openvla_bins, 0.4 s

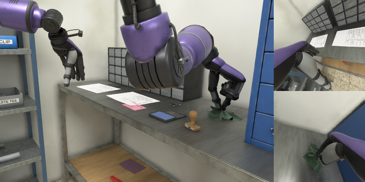R 396 70 981, -3 98 21, 100 2 7, 0, tips 27 73 216, 30 95 218, 12 79 110, -18 75 98, -39 74 89. L -351 -64 1175, -1 98 22, -11 21 -97, 168, tips 26 19 216, 37 -182 218, 7 -183 219, -22 -184 213, -49 -181 180. Camera 1207, 1 -98 -22

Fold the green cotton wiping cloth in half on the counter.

128 122 127 127 127 131 0 128 128 128 128 128 128 128 128 128 128 128 128 128 128 128 128 128 128 128 128 128 255 128 128 128 128 128 128 128 128 128 128 128 128 128 128 128
